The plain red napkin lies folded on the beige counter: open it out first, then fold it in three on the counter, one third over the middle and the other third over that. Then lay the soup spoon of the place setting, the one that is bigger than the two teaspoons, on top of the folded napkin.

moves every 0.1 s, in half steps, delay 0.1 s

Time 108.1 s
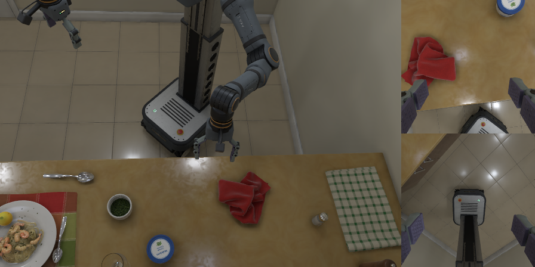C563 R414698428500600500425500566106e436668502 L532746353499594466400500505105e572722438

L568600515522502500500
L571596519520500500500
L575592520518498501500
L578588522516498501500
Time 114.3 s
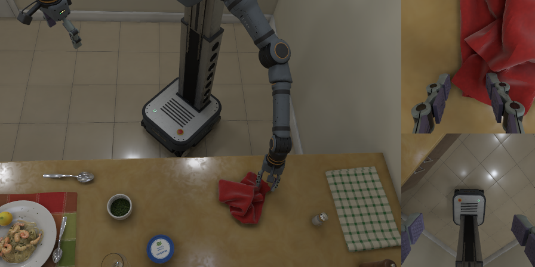C563 R414698428500600500425500566106e436669502 L592815356498594465405510530048e585729451

hold
hold
L497496507500500500490
L493496507
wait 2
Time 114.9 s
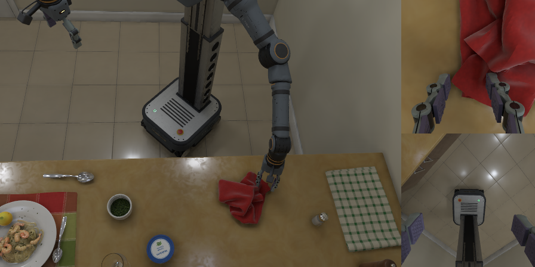C563 R414698428500600500425500566106e436669502 L592816356499594465405510530045e585729451

hold
hold
L499494504500500500497
L499494504500500500496
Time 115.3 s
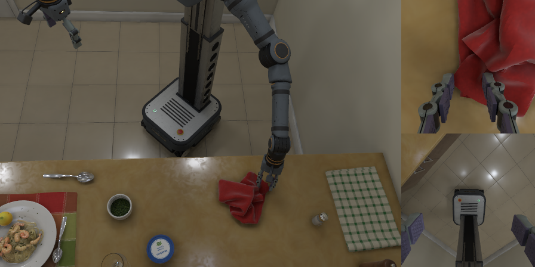C563 R414698428500600500425500566106e436669502 L591816356499594465405510530038e585729451

hold
hold
hold
hold
L497496507498500500490
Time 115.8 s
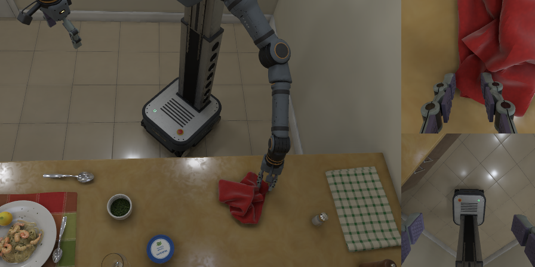C563 R414698428500600500425500566106e436669502 L591815356499594465405510530034e585729451

L493496507
hold
hold
hold
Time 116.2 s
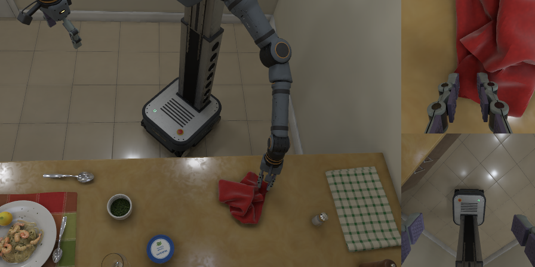C563 R414698428500600500425500566106e436669502 L590815356499593464405510530024e586728452

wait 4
L499494504
hold
hold
hold
L509496502500500500528
L515494501
L515496501
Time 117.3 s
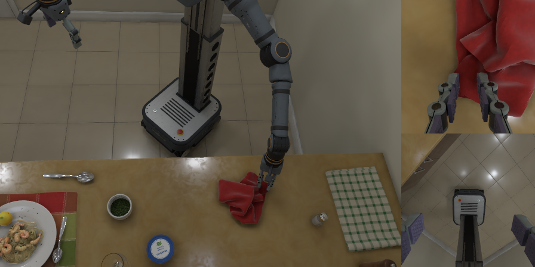C563 R414698428500600500425500566106e436669502 L591815356499593464405510530024e586728452

hold
L503496504
hold
hold
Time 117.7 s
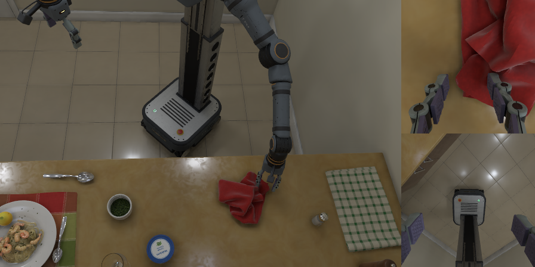C563 R414698428500600500425500566106e436669502 L592815356498593464405510530052e585729451

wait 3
L501498504
L499502504
L499504504
L499506504
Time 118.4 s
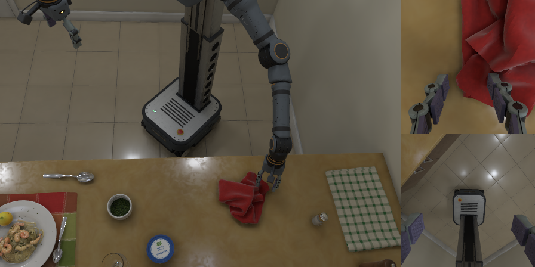C563 R414698428500600500425500566106e436669502 L592816356498593464405510530052e584729451

hold
hold
hold
hold
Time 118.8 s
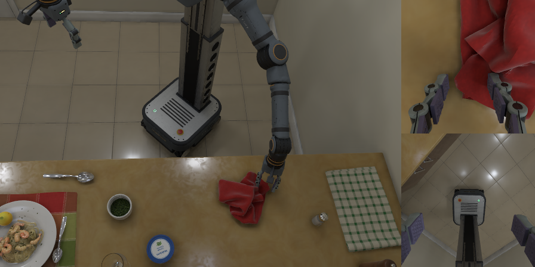C563 R414698428500600500425500566106e436669502 L592817356498593464405510530052e583730451

L495496507500500500487
L493496507
L493496507
hold
hold
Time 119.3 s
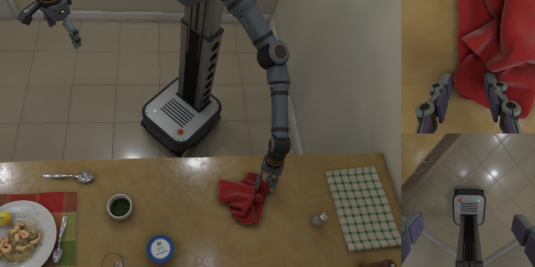C563 R414698428500600500425500566106e436669502 L591817356498594465405510530038e584730451

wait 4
L495494507500500500490
L493494507500500500490
L493494507500500500490
L495496507500500500490
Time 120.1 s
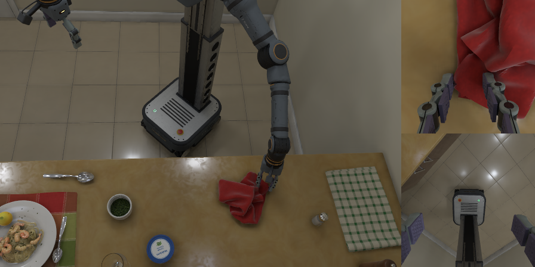C563 R414698428500600500425500566106e436669502 L591817356498594465405510530037e584730451

hold
hold
L499496504
hold
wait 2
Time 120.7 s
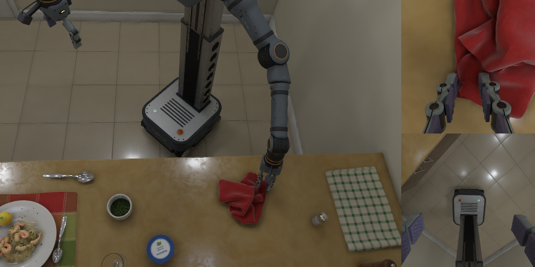C563 R414698428500600500425500566106e436669502 L590817356498594465405510530027e584730451

L497496507498500500490
L493496507
hold
hold
hold
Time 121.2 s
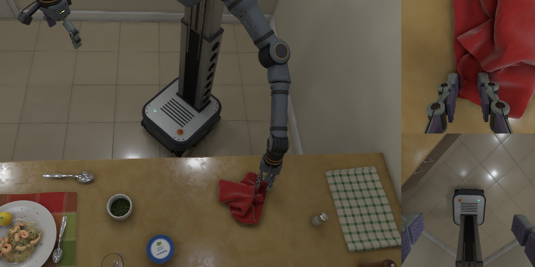C563 R414698428500600500425500566106e436669502 L590817357498593464405510530019e585730452

hold
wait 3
L497496507500500500491
L493496507
hold
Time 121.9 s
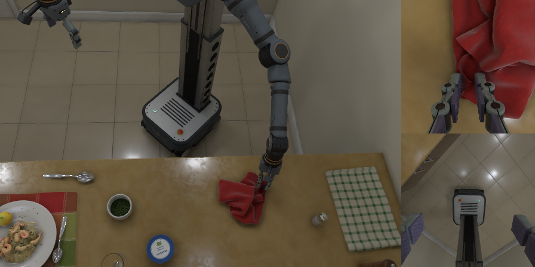C563 R414698428500600500425500566106e436669502 L590817357498593464405510530017e585729452

hold
hold
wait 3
L497494505500500500495
hold
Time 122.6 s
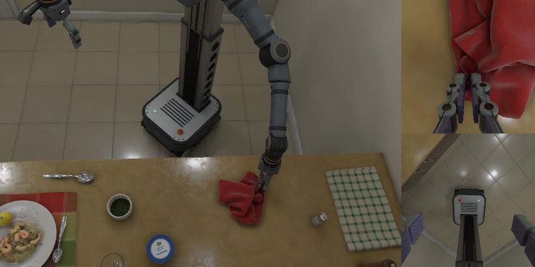C563 R414698428500600500425500566106e436669502 L589817357498593464405510530007e585729452

hold
hold
hold
hold
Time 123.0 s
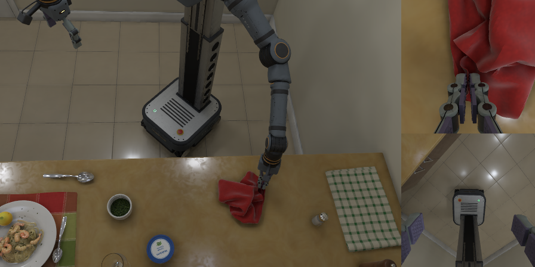C563 R414698428500600500425500566106e436669502 L588816357498593465405510530003e585729452

hold
hold
hold
hold
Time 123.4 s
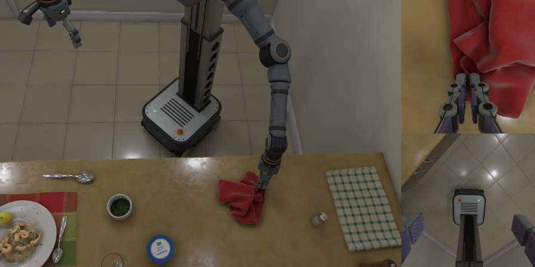C563 R414698428500600500425500566106e436669502 L588816357498594465405509530004e585729452

hold
hold
hold
hold
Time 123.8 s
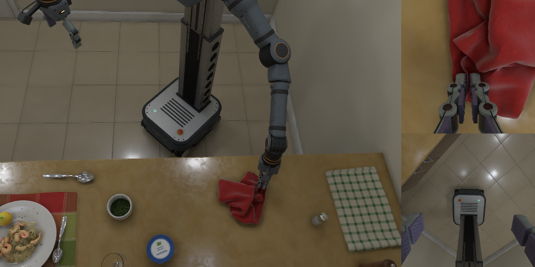C563 R414698428500600500425500566106e436669502 L588816357498593465405510530003e585729452

hold
hold
hold
hold
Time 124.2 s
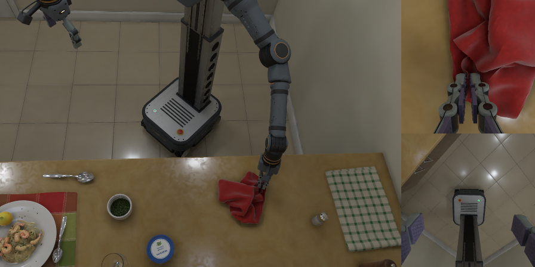C563 R414698428500600500425500566106e436669502 L588816357498593465405509530003e585729452

hold
hold
hold
hold
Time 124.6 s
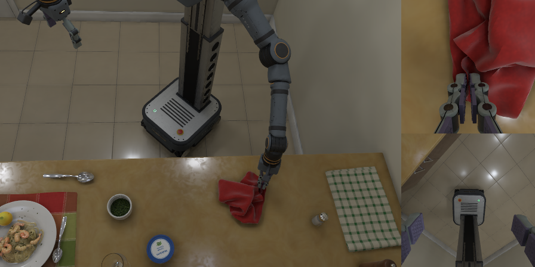C563 R414698428500600500425500566106e436669502 L588816357498594465405509530003e585729452

hold
hold
hold
hold
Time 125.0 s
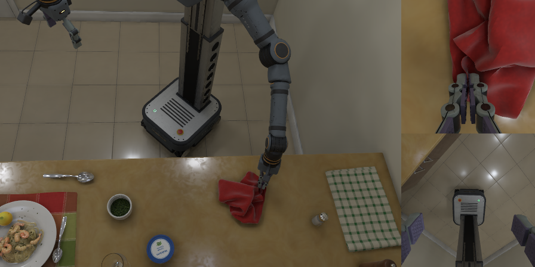C563 R414698428500600500425500566106e436669502 L588816357498593465405510530003e585729452

hold
hold
hold
hold
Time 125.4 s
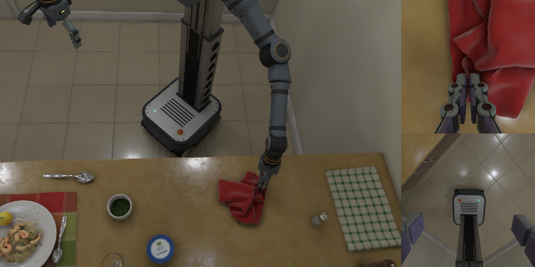C563 R414698428500600500425500566106e436669502 L588816357498594465405509530003e585729452

hold
hold
hold
hold
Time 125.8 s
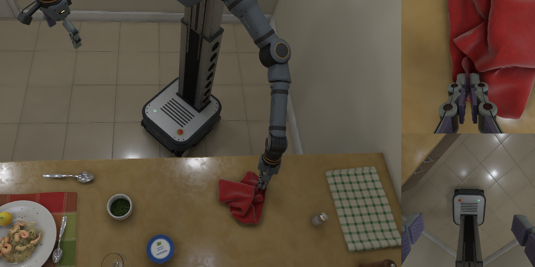C563 R414698428500600500425500566106e436669502 L588816357498593465405510530004e585729452

hold
hold
hold
hold
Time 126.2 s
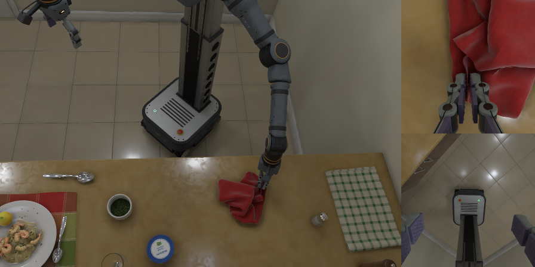C563 R414698428500600500425500566106e436669502 L588816357498593465405509530003e585729452

hold
hold
hold
hold
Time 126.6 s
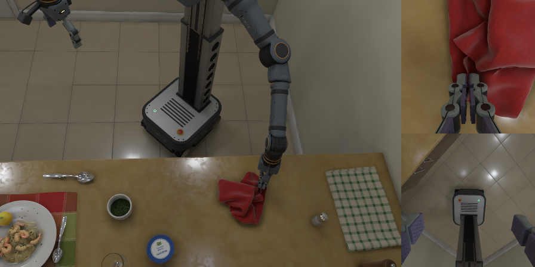C563 R414698428500600500425500566106e436669502 L588817357498594465405509530003e585729452

hold
hold
hold
hold
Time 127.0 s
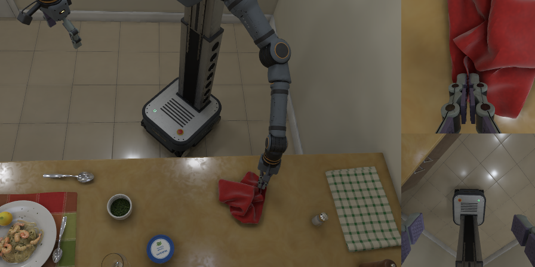C563 R414698428500600500425500566106e436669502 L588816357498594465405510530003e585729452

hold
hold
hold
hold
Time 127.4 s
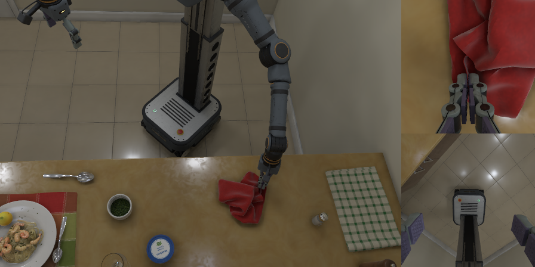C563 R414698428500600500425500566106e436669502 L588817357498594465405509530002e585729452

hold
L496486503
L494472499
L491452494500502500500
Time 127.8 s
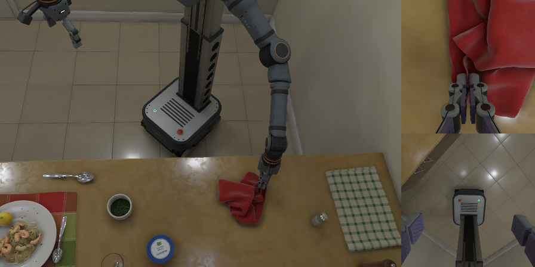C563 R414698428500600500425500566106e436669502 L588816357498593465405509530002e585729452

L486434489500506500500
L482416483500510498500
L478404480501514494500
L477396478500518490500
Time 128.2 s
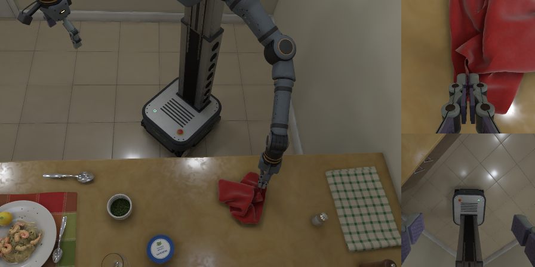C563 R414698428500600500425500566106e436669502 L586807354498593464406510532003e588724451

L477398476502520487500
L484422483502518489500
hold
hold
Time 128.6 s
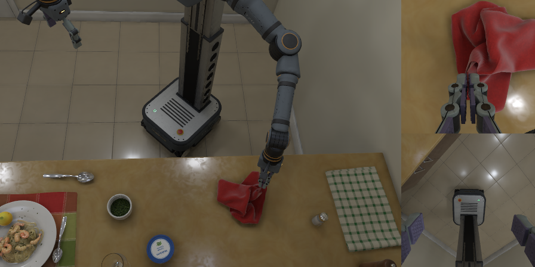C563 R414698428500600500425500566106e436669502 L583793350500594465410515541002e590715448

hold
L501494506
hold
hold
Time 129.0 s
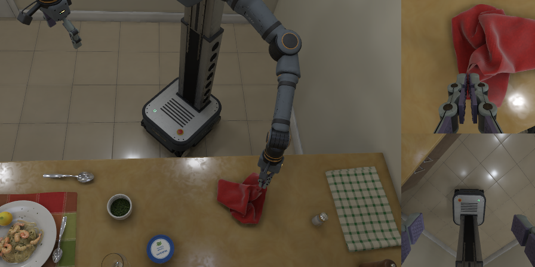C563 R414698428500600500425500566106e436668502 L583792350500594466411515543004e589714448

hold
hold
hold
L493466497499508496500
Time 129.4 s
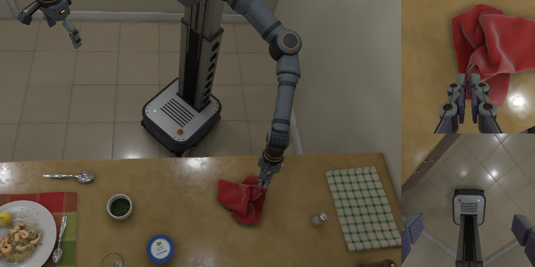C563 R414698428500600500425500566106e436668502 L583792350500594466411516543003e589714448

L485436487500516492500
L479406478499522486500
L475394474501524484500
L477392476501526484500
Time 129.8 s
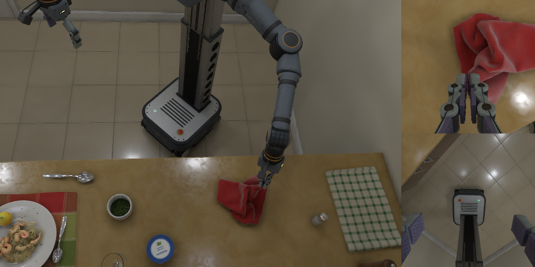C563 R414698428500600500425500566106e436668502 L581784347501594466415519549002e589712446

L477392476501526484500
L478392480499528484500
L478392482497528484500
L478390482493530483500
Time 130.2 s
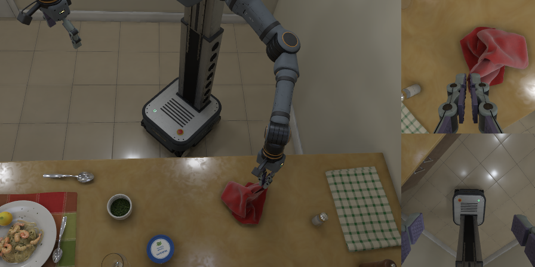C563 R414698428500600500425500566106e436669502 L577768342505594466425526561003e586711444

L479388484491530483500
L479388484491530483500
L479388486491530485500
L477390486491530485500
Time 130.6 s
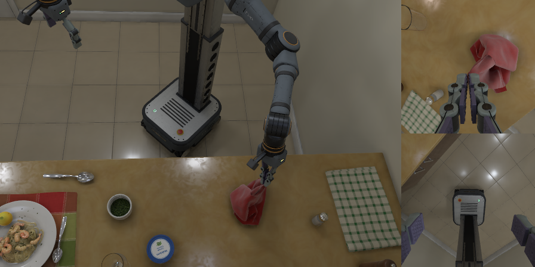C563 R414698428500600500425500566106e436668502 L574752339507592461437534570002e585709442

L477390486489532486500
L477390488489532484500
L477390488489532484500
L477390488489530484500
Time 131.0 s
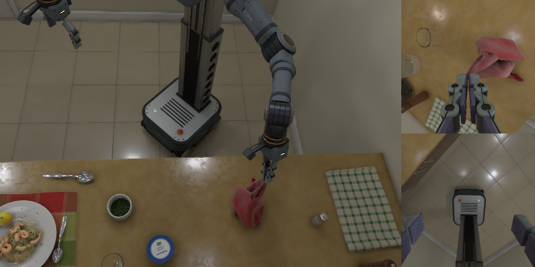C563 R414698428500600500425500566106e436668502 L570736336507589456453542577001e581708439

L477390488487528486500
L477390488485526485500
L477390488483524485500
L477390488483522485500
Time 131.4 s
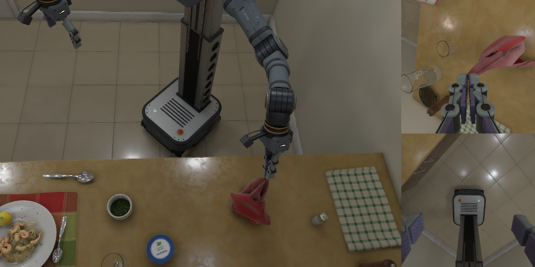C563 R414698428500600500425500566106e436668502 L567719333506586449468550580001e575708435

L477390488481522485500
L476388490481520485500
L474390491479520486500
L474388491479520484500
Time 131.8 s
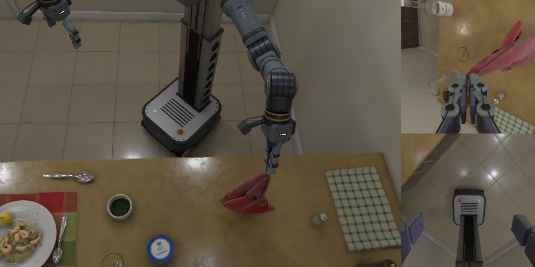C563 R414698428500600500425500566106e436668502 L564703331506580441481559578001e568706431

L474390491479520486500
L476396492481518485500
L478408494483516487500
L483424497486512490500
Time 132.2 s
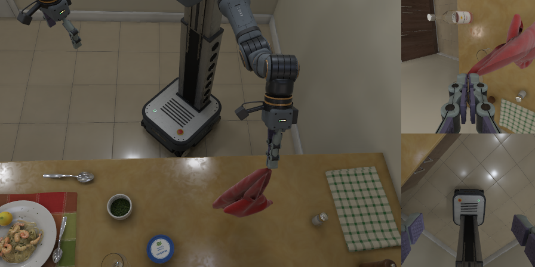C563 R414698428500600500425500566106e436668502 L560687329505574433494567574001e560702427

L488440500488510492500
L494462503
L497478505
hold
